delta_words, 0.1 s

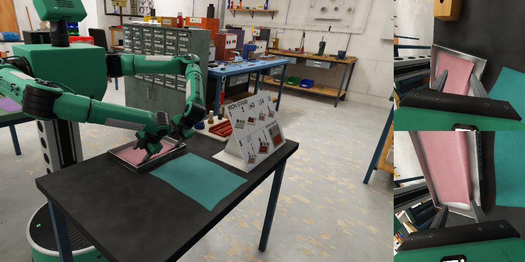R -205 523 932, -46 81 36, 63 58 -51, 56. L -80 521 1087, -45 81 37, 63 59 -51, 56. Base. Camera 1404, 2 40 92, 100 -6 0

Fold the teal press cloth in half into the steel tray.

R right 24 up 19 near 17 tipnear 1 tipright 2 L right 25 up 20 near 18 tipnear 1 tipright 2 B500500500
